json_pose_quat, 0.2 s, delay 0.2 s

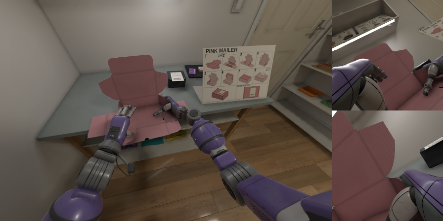R 647 -48 805, 23 93 -29, 96 -16 25, 96, tips 17 -12 123, 21 106 124, 4 107 125, -13 107 122. L 508 67 857, 73 -24 -64, -61 20 -77, 96, tips 16 10 123, 21 -106 124, 4 -106 125, -12 -107 122. Base. Head -11 46. Camera 186 -17 1230, 68 -14 -72, -20 -98 0
{"right": {"position": [0.647, -0.048, 0.805], "rotation": [0.303, -0.561, -0.573, -0.514], "gripper": 0.096, "thumb": [0.017, -0.012, 0.123], "index": [0.021, 0.106, 0.124], "middle": [0.004, 0.107, 0.125], "ring": [-0.013, 0.107, 0.122]}, "left": {"position": [0.508, 0.067, 0.857], "rotation": [0.249, -0.532, 0.733, -0.342], "gripper": 0.096, "thumb": [0.016, 0.010, 0.123], "index": [0.021, -0.106, 0.124], "middle": [0.004, -0.106, 0.125], "ring": [-0.012, -0.107, 0.122]}, "base": [0.000, 0.000, 0.000], "head": [-0.200, 0.798]}

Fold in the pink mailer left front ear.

{"right": {"position": [0.645, -0.046, 0.797], "rotation": [0.297, -0.553, -0.578, -0.522], "thumb": [0.001, -0.011, 0.121], "index": [0.021, 0.108, 0.123], "middle": [0.004, 0.106, 0.125]}, "left": {"position": [0.504, 0.132, 0.884], "rotation": [0.248, -0.533, 0.733, -0.342], "thumb": [0.016, 0.011, 0.123]}}
